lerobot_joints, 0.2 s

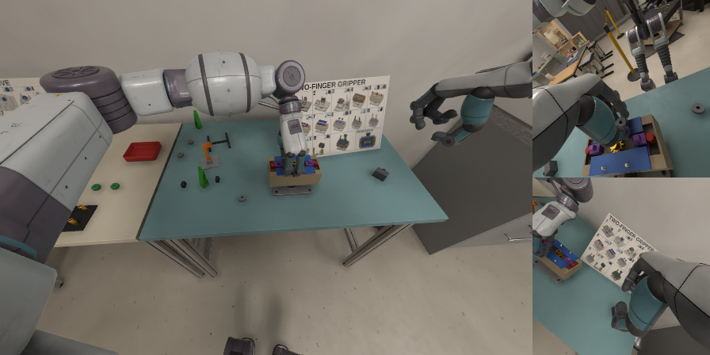R joints 124 77 -84 125 84 -67 25, 614 -297 300, 0 -1 -100, 90 43 0, 13, tips 24 34 133, 26 82 135, 9 54 93. L joints 110 32 -90 95 124 -87 -91, 604 15 130, -2 -2 -100, 89 46 -2, 16, tips 22 -38 153, 35 -73 154, 8 -76 154. Torso joints 459. Base. Head 11 51. Camera 202 14 561, 62 12 -77, 18 -98 0
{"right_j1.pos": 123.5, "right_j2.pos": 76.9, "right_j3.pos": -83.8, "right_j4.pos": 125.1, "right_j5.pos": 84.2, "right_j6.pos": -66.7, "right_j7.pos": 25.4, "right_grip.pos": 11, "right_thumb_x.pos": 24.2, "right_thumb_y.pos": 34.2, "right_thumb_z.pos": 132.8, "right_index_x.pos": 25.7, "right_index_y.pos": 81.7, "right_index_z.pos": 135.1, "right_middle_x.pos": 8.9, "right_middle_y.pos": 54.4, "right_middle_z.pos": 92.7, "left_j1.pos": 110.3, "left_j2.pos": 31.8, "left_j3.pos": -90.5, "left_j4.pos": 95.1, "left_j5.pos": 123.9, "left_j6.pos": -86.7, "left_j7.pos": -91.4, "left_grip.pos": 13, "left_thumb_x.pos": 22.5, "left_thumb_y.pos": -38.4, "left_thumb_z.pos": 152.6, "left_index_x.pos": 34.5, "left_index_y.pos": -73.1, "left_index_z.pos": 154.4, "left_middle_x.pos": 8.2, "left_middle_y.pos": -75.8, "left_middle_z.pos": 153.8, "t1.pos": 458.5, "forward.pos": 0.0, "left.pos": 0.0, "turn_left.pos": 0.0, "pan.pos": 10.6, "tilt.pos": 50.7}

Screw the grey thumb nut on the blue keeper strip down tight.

{"right_j1.pos": 123.6, "right_j2.pos": 77.0, "right_j3.pos": -83.8, "right_j4.pos": 125.1, "right_j5.pos": 84.3, "right_j6.pos": -66.7, "right_j7.pos": 25.4, "right_grip.pos": 12, "right_thumb_x.pos": 24.3, "right_thumb_y.pos": 34.2, "right_thumb_z.pos": 132.8, "right_index_x.pos": 25.2, "right_index_y.pos": 82.4, "right_index_z.pos": 135.5, "right_middle_x.pos": 8.9, "right_middle_y.pos": 54.4, "right_middle_z.pos": 92.8, "left_j1.pos": 111.4, "left_j2.pos": 25.7, "left_j3.pos": -91.8, "left_j4.pos": 91.1, "left_j5.pos": 122.5, "left_j6.pos": -99.6, "left_j7.pos": -107.8, "left_grip.pos": 0, "left_thumb_x.pos": 20.5, "left_thumb_y.pos": -53.4, "left_thumb_z.pos": 148.6, "left_index_x.pos": 32.5, "left_index_y.pos": -64.0, "left_index_z.pos": 151.4, "left_middle_x.pos": 8.0, "left_middle_y.pos": -68.5, "left_middle_z.pos": 150.9, "t1.pos": 458.0, "forward.pos": 0.0, "left.pos": -0.1, "turn_left.pos": 0.0, "pan.pos": 10.6, "tilt.pos": 50.7}
